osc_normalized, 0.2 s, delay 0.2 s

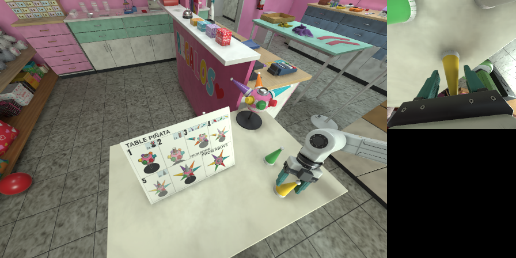R 516 -239 846, -30 30 -91, -71 -71 0, 59. Base. Head -20 52. Camera 513 169 1399, 58 -21 -79, -34 -94 0

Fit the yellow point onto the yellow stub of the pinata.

[-0.002, 0.000, 0.000, 0.000, 0.000, 0.000, 0.60, 0.000, 0.000, 0.000, 0.000, 0.000]
